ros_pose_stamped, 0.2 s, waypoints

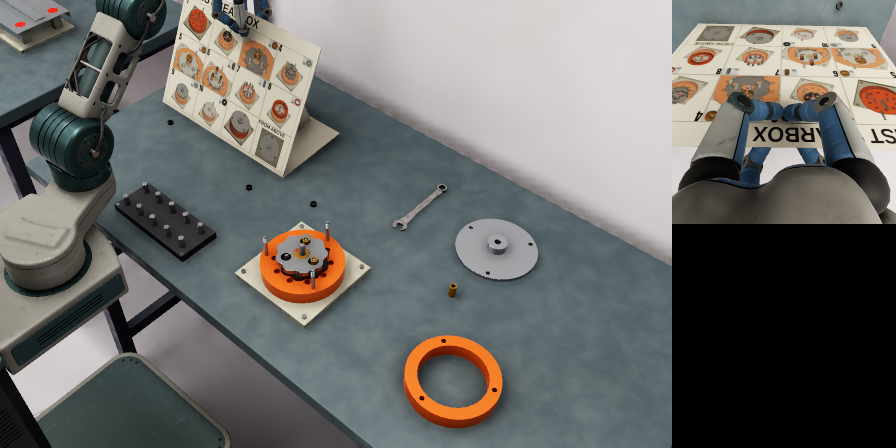R 688 110 1103, 4 0 -100, 70 71 2, 11, tips 0 -14 153, 12 0 151, 0 16 154, -15 0 153. Base. Camera -260 -983 1966, 52 45 -72, 66 -75 0
pose: {position: {x: 0.6878, y: 0.1103, z: 1.1032}, orientation: {x: 0.379, y: 0.925, z: 0.004, w: 0.017}}
gripper: {position: 0.0109}
thumb: {thumb_x: 0.0000, thumb_y: -0.0138, thumb_z: 0.1526}
index: {index_x: 0.0121, index_y: 0.0000, index_z: 0.1509}
middle: {middle_x: 0.0000, middle_y: 0.0161, middle_z: 0.1535}
ring: {ring_x: -0.0155, ring_y: 0.0000, ring_z: 0.1535}
base: {forward: 0.0000, left: 0.0000, turn_left: 0.000}

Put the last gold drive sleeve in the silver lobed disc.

pose: {position: {x: 0.6913, y: 0.1115, z: 1.1018}, orientation: {x: 0.379, y: 0.925, z: 0.009, w: 0.028}}
gripper: {position: 0.0000}
thumb: {thumb_x: 0.0000, thumb_y: -0.0089, thumb_z: 0.1505}
index: {index_x: 0.0020, index_y: 0.0000, index_z: 0.1463}
middle: {middle_x: 0.0000, middle_y: 0.0022, middle_z: 0.1467}
ring: {ring_x: -0.0028, ring_y: 0.0000, ring_z: 0.1462}
